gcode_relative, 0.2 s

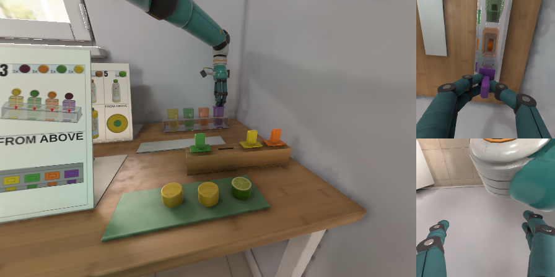R 132 -310 431, 20 -9 -97, 44 90 1, 126, tips 0 -75 146, 12 74 147, -12 74 147. L 588 537 113, -4 -5 -100, 42 90 -6, 7, tips 0 12 144, 12 -11 146, -12 -12 146. Base. Head 52 24. Camera 157 72 217, 57 72 -41, 78 -62 0

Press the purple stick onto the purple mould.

T2 G91 G1 X0.1 Y0.0 Z-1.1 A0.0 B0.0 C0.0 S0.0
T2 M100 (thumb) 0.0 13.1 5.2
T2 M100 (index) 0.0 -10.9 5.1
T2 M100 (middle) 0.0 -11.0 3.2
